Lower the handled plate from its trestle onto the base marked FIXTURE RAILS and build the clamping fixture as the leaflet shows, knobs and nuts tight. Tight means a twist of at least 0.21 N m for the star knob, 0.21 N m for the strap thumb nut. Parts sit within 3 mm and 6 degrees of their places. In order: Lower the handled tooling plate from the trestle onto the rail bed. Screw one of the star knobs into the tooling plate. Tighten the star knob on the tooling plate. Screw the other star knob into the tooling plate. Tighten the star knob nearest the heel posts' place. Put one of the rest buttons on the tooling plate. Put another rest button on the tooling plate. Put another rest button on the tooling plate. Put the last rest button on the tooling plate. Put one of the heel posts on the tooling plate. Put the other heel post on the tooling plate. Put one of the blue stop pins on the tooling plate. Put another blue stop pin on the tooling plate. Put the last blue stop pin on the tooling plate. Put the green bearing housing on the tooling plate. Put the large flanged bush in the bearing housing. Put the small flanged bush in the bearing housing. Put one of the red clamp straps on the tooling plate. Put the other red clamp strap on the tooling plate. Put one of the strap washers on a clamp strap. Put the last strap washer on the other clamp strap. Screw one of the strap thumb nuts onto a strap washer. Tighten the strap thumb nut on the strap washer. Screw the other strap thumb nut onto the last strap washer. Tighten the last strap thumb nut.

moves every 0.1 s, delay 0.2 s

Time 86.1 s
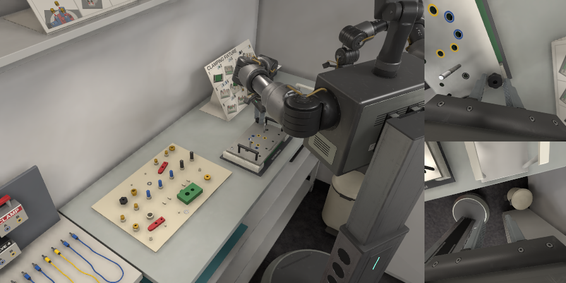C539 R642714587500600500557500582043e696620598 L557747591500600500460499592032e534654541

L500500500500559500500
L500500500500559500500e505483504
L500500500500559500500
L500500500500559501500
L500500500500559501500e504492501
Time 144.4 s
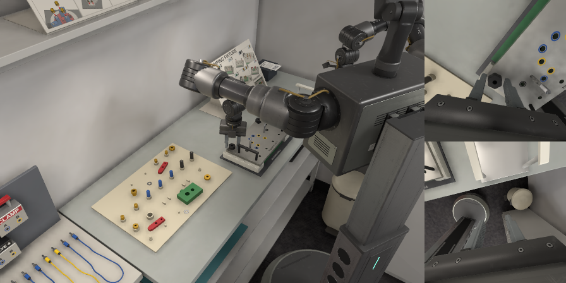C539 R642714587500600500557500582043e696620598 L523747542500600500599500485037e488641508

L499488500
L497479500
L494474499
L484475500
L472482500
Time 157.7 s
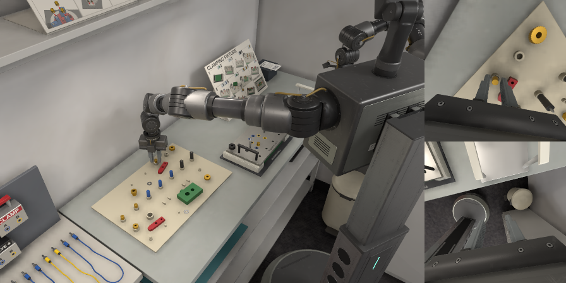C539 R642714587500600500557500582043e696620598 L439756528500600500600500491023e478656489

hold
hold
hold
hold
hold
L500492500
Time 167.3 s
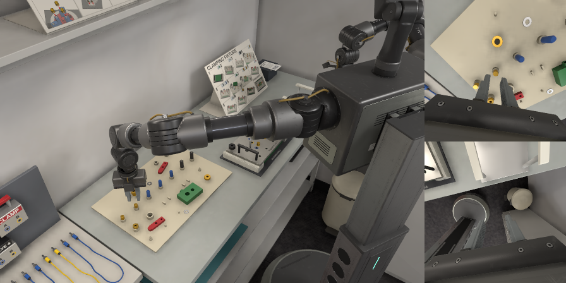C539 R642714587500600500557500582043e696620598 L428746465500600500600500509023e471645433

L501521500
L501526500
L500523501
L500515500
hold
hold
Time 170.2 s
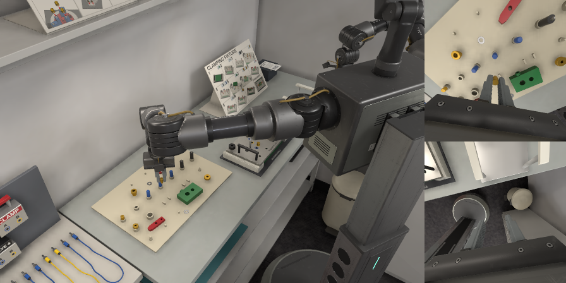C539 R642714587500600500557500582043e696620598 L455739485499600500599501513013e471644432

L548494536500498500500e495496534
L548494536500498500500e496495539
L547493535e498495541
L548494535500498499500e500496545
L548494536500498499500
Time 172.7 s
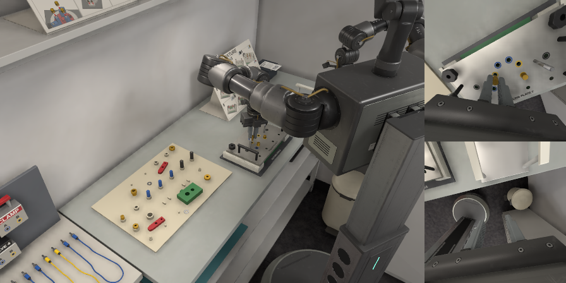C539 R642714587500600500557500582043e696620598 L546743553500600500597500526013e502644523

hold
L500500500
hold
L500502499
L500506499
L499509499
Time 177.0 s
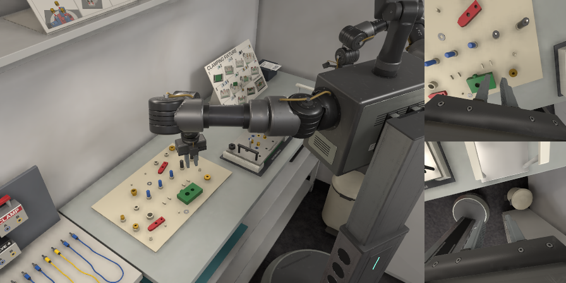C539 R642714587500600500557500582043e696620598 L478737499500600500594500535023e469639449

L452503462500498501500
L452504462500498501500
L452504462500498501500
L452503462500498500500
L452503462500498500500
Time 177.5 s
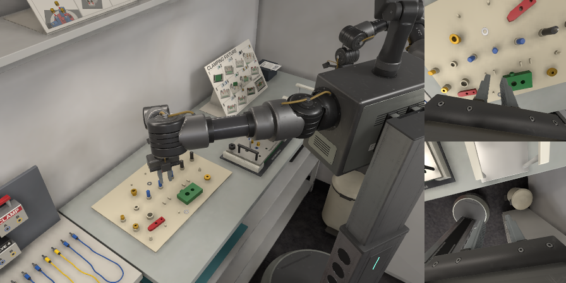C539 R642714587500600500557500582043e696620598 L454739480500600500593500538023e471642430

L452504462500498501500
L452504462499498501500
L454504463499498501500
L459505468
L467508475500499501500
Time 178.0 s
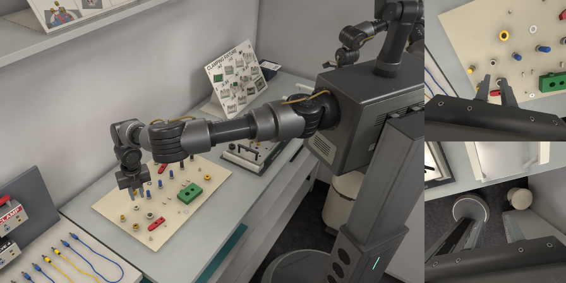C539 R642714587500600500557500582043e696620598 L430740461501600500591499541023e472644426

L479511485
L491512493
L498509498
L500504500
hold
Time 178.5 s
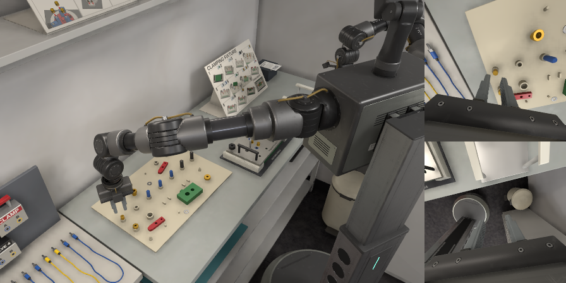C539 R642714587500600500557500582043e696620598 L418745452500600500591500542023e471647433

L500500501
hold
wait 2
L501510500
L501520500
L501526500
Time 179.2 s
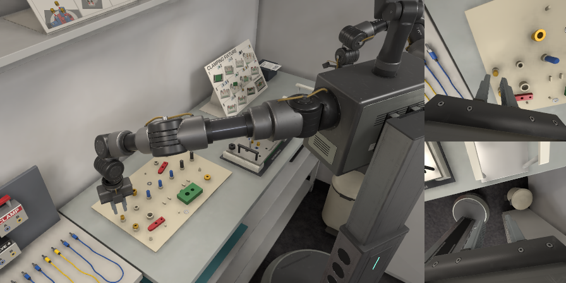C539 R642714587500600500557500582043e696620598 L418746452500600500591500542023e471647434

L500523500
L500515500
L500506499
hold
hold
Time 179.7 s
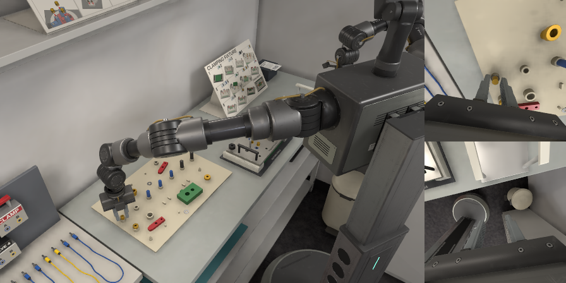C539 R642714587500600500557500582043e696620598 L418756452500600500591500542023e470652438

L500500501500500500477
L500500501
hold
hold
hold
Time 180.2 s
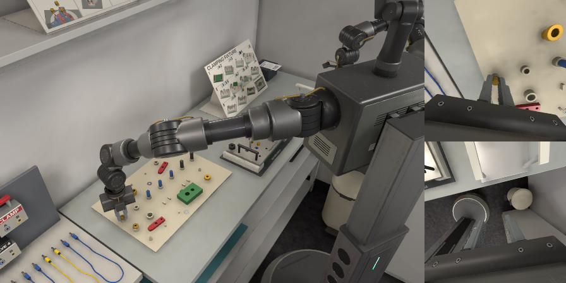C539 R642714587500600500557500582043e696620598 L418756452500600500591500542013e470652438

hold
L501491500
L502483501
L508477506
L516476513
L528479523
L538484532
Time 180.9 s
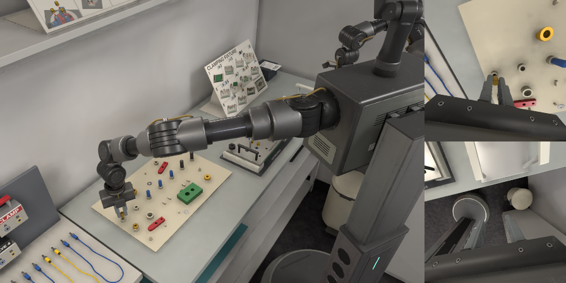C539 R642714587500600500557500582043e696620598 L419751453500600500591500542013e471649435

L544488537
L546490538
L546491539
L546493539
L546493539
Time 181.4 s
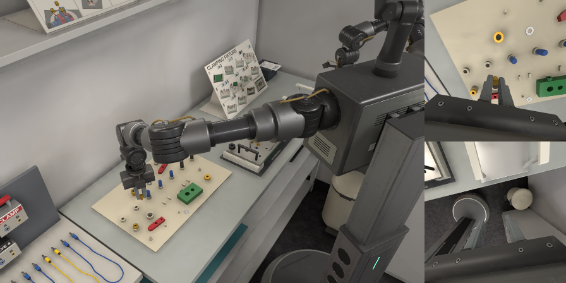C539 R642714587500600500557500582043e696620598 L437743468499600500591501542013e472645426

L546494538
Re501500500 L547494539e495495525
L546494538
L546493539
L546493538
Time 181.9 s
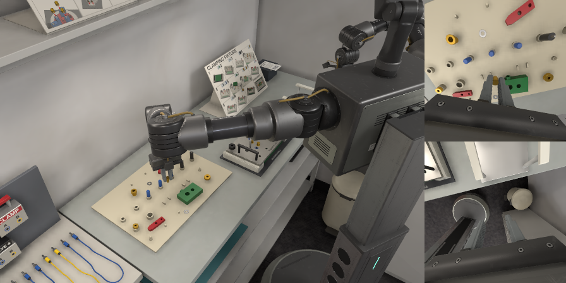C539 R642714587500600500557500582043e696620598 L460739487499600500591501542013e471644433

L546493539
L546493539
L546494539e501495550
L546493539
L546493539
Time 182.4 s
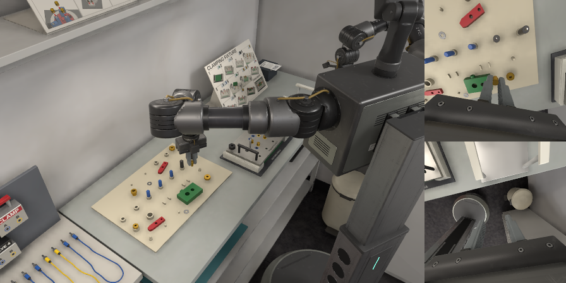C539 R642714587500600500557500582043e696620598 L483736506500600500591500542013e469643453

L546493538
L546493538e516491558
L546493538e521486560
L545493538e524489557
L546494538e528494555
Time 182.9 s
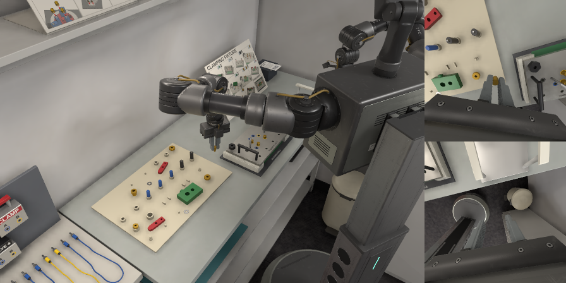C539 R642714587500600500557500582043e696620598 L506733525500600500591500542013e473640480

L546494538
L546494539
L546495538e536498547
L546497539e540490546
L546499538e543490543
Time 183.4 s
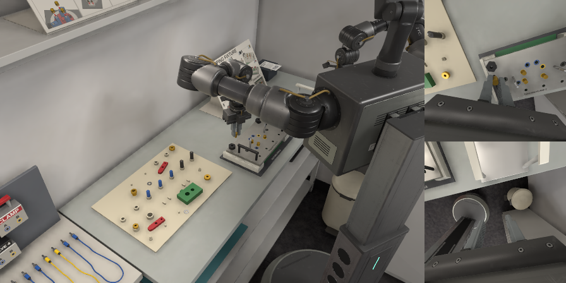C539 R642714587500600500557500582043e696620598 L528730544500600500591500542013e487636507

L544500537e543495539
L538507531e537507531
L528514524e530511523
L516526514
L506530506
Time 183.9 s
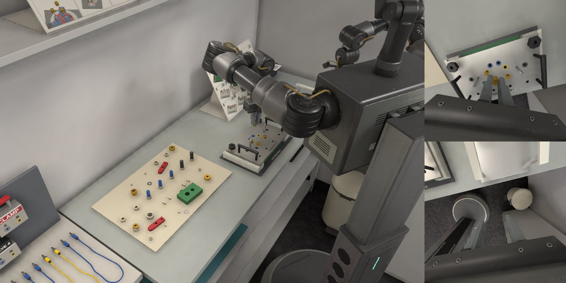C539 R642714587500600500557500582043e696620598 L550730562500600500591500542013e508634528

L501528501
L500520500e501520501
L500510500
L500504499
hold
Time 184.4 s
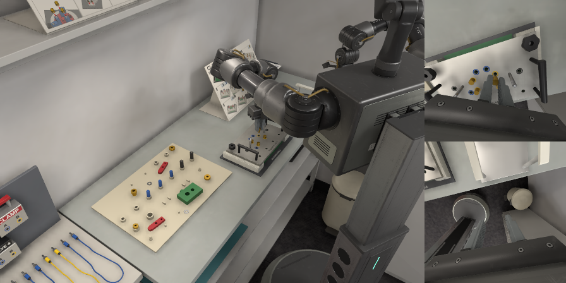C539 R642714587500600500557500582043e696620598 L554742566500600500591500542013e514644532

hold
hold
hold
L499500500
hold
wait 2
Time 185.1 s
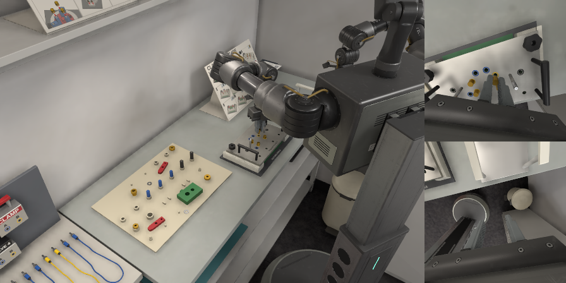C539 R642714587500600500557500582043e696620598 L554743566500600500591500542013e513646532

L500504499
L501508499
L501510499
L500509500
L500506500
hold
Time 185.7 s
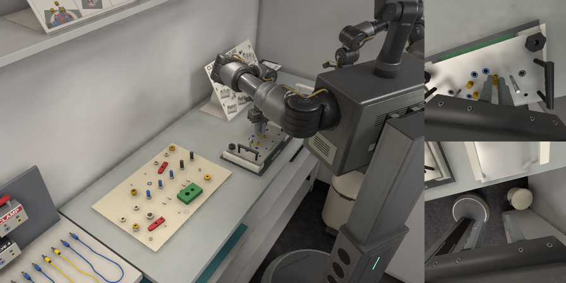C539 R642714587500600500557500582043e696620598 L554746566500600500591500542013e514647532

hold
hold
L500503500
L500506500500500500515
L500506500500500500508
hold
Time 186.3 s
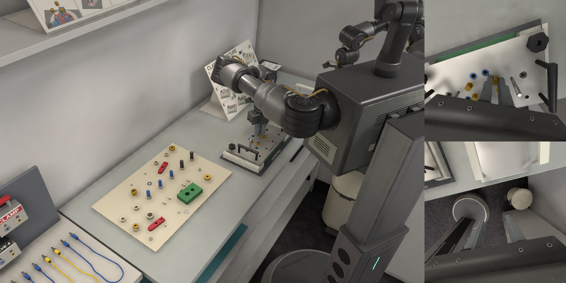C539 R642714587500600500557500582043e696620598 L554748566500600500591500542013e514649532

hold
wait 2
L500491499
L500481499
L498470500
L495467498
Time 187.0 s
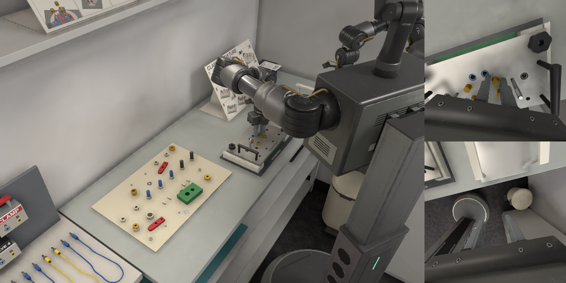C539 R642715587500600500557500582043e696620598 L554749566500600500591500542021e514649532

L487470495500501500500
L477478490499503500500
L464487486499505500500
L454494482500506500500
L448499479500507500500
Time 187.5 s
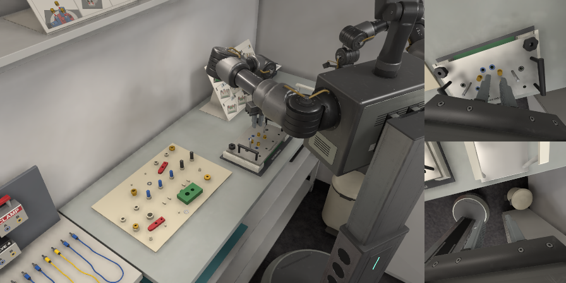C539 R642715587500600500557500582043e696620598 L550735564500600500591500541021e508640528

L446501478500507500500e464494464
L446501478500507500500e468493464
L446501479500507500500
L446501478499507500500
L447501479500507500504
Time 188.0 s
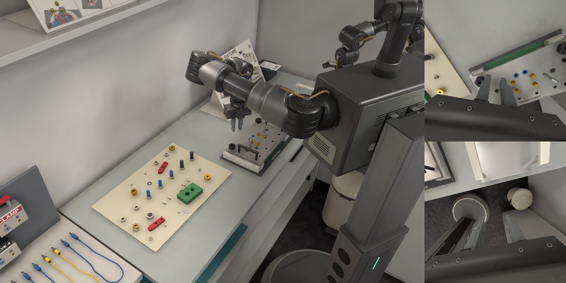C539 R642714587500600500557500582043e696620598 L525733554500600500595500530021e491636512

L446501479500507500500
L446501479500507500500
L447501478500507500500
L449502479500507501500e487498471
L456504482500506501500e491498478
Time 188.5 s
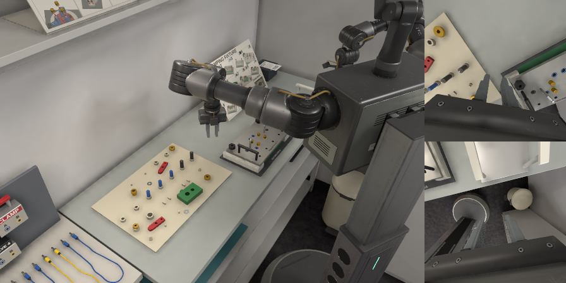C539 R642714587500600500557500582043e696620598 L498734544501600500598499518025e479636494

L465507486500504500500
L479510492500502500500
L490511497
L498508500
L500504500
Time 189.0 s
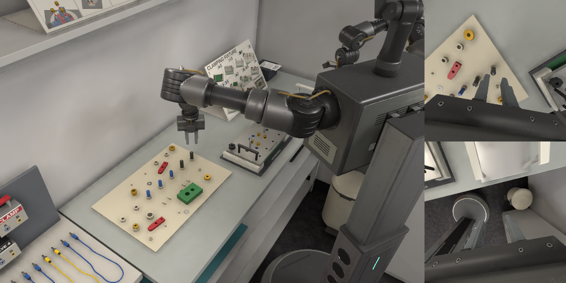C539 R642714587500600500557500582043e696620598 L478737536501600500600499509025e475636483

hold
hold
L501508498
L501517496
L501527496
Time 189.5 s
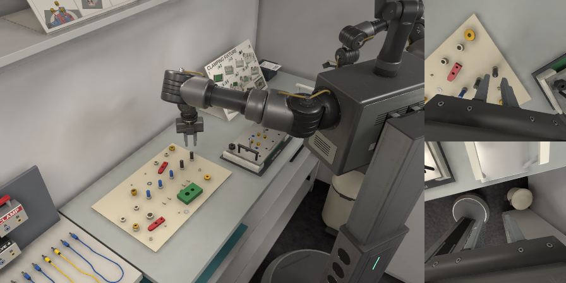C539 R642714587500600500557500582043e696620598 L478739536500600500600500509025e475637484

L500531497
L501529498
L500521499
L500511500
L500505500
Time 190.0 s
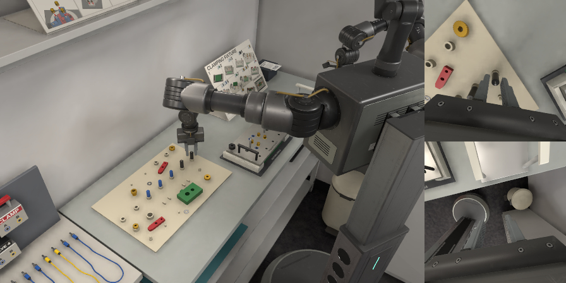C539 R642714587500600500557500582043e696620598 L478752534500600500600500509025e475645485

hold
hold
L500499500500501500475
hold
hold
hold
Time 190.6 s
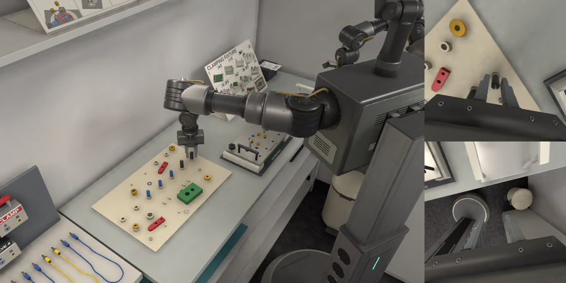C539 R642714587500600500557500582043e696620598 L478754534500600500600500509024e476647486

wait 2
L500493500
L502485500
L508476501500501500500
L518473501500503500500
Re501500500 L531472502500505500500e501480503
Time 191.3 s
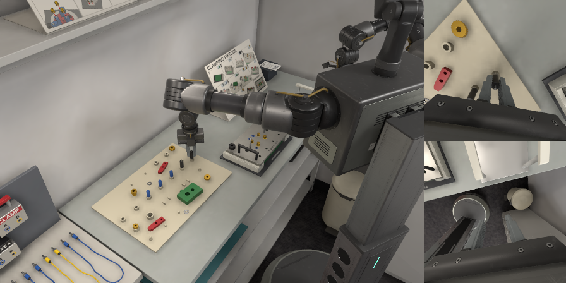C539 R642715587500600500557500582043e696620598 L478751535500600500600500508015e475645485

L542475503500507500500
L550477504499508500500
L552479504499508500500
L552479505500508500500
L552481504500508499500
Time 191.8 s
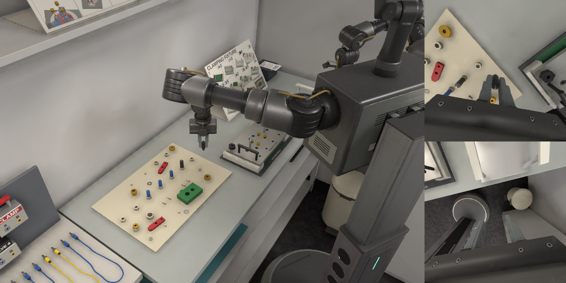C539 R642714587500600500557500582043e696620598 L494739535500600500600500499015e476637487

L553482505500508499500e516487528
L554484505499508500500
L553489504499508500500
L551494504500507500500
L542505503500506499500
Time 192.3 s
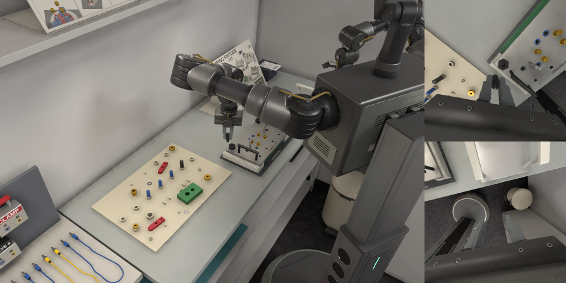C539 R642715587500600500557500582043e696620598 L520730538500600500599500486015e483631500

L531513503500505499500
L517523501500504499500
L507529500500503500500
L501526499
L500519499
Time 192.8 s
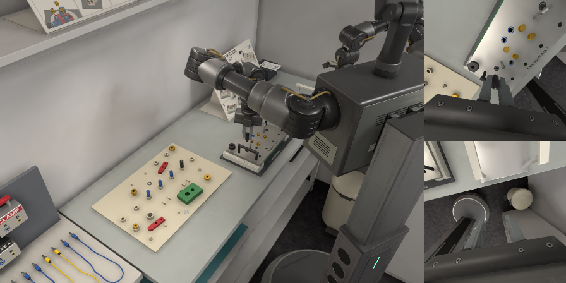C539 R642714587500600500557500582043e696620598 L539733539500600500597500476015e492635513

L500509500
L500504500
hold
hold
hold
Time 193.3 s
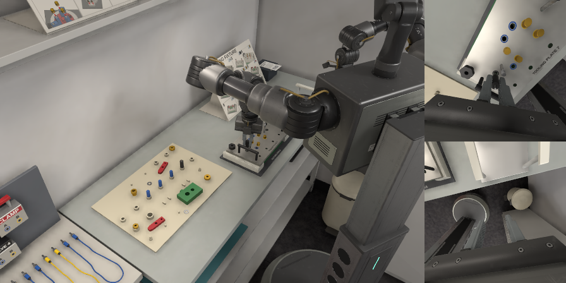C539 R642714587500600500557500582043e696620598 L539741539500600500597500475015e493641514

L501503500e501500502
L501508500e502502503
L501510500
L500510500
L500505500
hold
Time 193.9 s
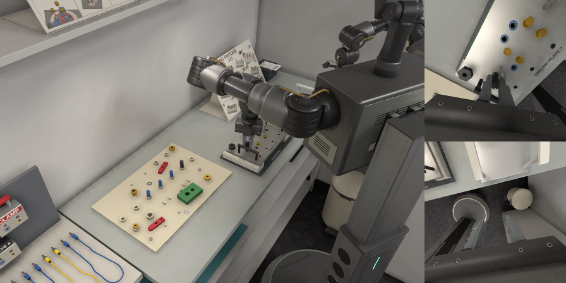C539 R642715587500600500557500582043e696620598 L539744539500600500597500474015e494642515

hold
L500503500
L500506500500500500515
L500505500500500500508
L500502500
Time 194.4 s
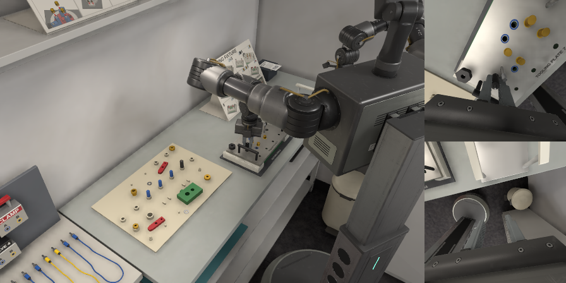C539 R642714587500600500557500582043e696620598 L539746539500600500597500475015e494644515

hold
hold
hold
hold
hold
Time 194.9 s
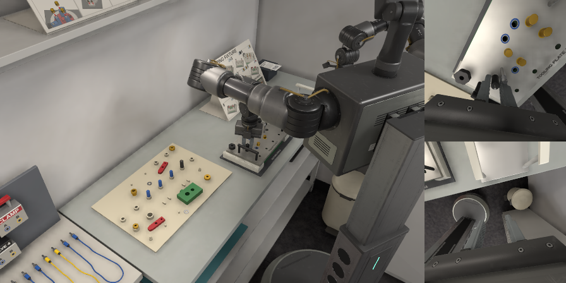C539 R642714587500600500557500582043e696620598 L539747539500600500597500475023e494645515

L500491499
L499482499
L497473499
L493470498500500500505
L482473496
